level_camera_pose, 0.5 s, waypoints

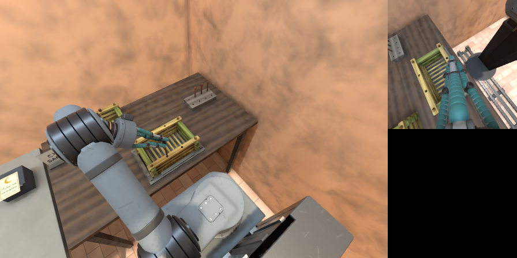R -126 619 392, 73 65 22, 56 -37 -74, 17. Base. Camera 859, 0 80 59, 100 0 0
R468655348573565522556463426017 B500500500

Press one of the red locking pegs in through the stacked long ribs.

R468658348573565522556462426000
